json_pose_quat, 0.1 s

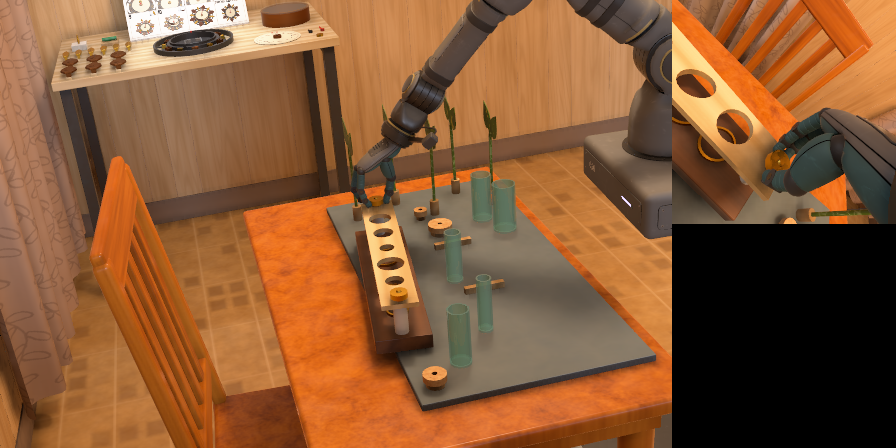R 562 -119 111, 0 0 -100, 100 2 0, 21, tips 13 22 104, 18 55 105, 4 56 105. Base. Camera 752 1483 845, -6 -90 -43, -99 12 -11
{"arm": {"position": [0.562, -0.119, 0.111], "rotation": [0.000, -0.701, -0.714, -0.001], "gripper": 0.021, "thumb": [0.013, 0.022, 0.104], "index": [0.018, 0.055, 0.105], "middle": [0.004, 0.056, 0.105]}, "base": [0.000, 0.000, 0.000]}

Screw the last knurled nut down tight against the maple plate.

{"arm": {"position": [0.562, -0.119, 0.110], "rotation": [0.000, -0.776, -0.631, -0.002], "gripper": 0.005, "thumb": [0.014, 0.029, 0.102], "index": [0.017, 0.049, 0.103], "middle": [0.004, 0.051, 0.103]}}
